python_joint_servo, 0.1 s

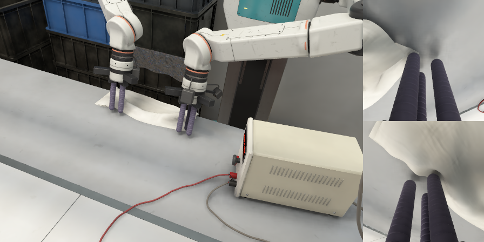R joints 101 79 56 125 -95 -71 -17, 507 -355 18, 26 0 -97, -97 1 -26, 20. L joints 91 6 70 100 -84 -85 94, 512 -122 18, 26 -1 -96, 49 86 13, 20. Torso joints 684. Camera 1152 67 569, -75 -24 -62, -36 93 8
right.servo_j([1.769, 1.375, 0.977, 2.174, -1.658, -1.238, -0.301])
right.gripper.move(0.020)
left.servo_j([1.585, 0.105, 1.223, 1.747, -1.473, -1.485, 1.634])
left.gripper.move(0.020)
torso.move(0.684)

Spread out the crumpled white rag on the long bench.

right.servo_j([1.766, 1.436, 0.964, 2.238, -1.689, -1.259, -0.284])
right.gripper.move(0.021)
left.servo_j([1.596, 0.093, 1.205, 1.806, -1.474, -1.494, 1.708])
left.gripper.move(0.021)
